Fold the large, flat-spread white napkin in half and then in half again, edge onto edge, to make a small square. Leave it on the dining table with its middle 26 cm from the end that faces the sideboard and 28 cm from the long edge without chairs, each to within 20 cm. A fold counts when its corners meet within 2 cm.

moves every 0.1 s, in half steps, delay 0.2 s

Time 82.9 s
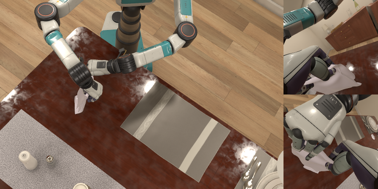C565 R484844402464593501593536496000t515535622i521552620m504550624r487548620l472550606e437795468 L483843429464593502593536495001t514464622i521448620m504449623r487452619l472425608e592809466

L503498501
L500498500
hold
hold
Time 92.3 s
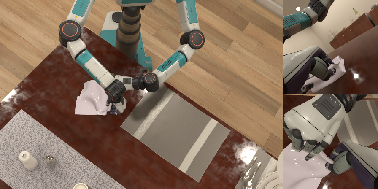C565 R509872400447585503584553495000t515535622i521552620m504549624r487548620l472550606e460806455 L508871426447585503585553495001t514464622i521448620m504449623r487452619l472425608e610838478

R471448503499504485500 L473448502499504485500
R467448502501504485500 L469448503499502485500
R462452502500502483500 L465452505498502484500
R462452502497502482500 L465454503497502482500
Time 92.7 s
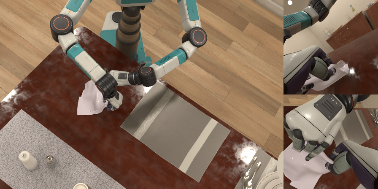C565 R504860400457590503590543493000t515535622i521552620m504550624r487548620l472550606e451801459 L504859426457590504590544493001t514464622i521448620m504449623r487452619l472425608e608825472

R458454503499504481500 L460454502497504480500
R454458503499504481500 L456460504499504481500
R452466503498502484500 L454466503497502482500
R452476503499502485500 L454474503497500486500e445454491
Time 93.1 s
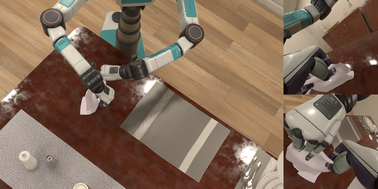C565 R496850400470595503595530490000t515535622i521552620m504550624r487548620l472550606e442799464 L497849427470595503595530490001t514464622i521448620m504449623r487452619l472425608e599813467

R456484504500502489500 L456482504498500490500
R465490503500500494500 L467490502500500494500
R475494501499500496500 L475496501499502496500
R487498501 L487496501
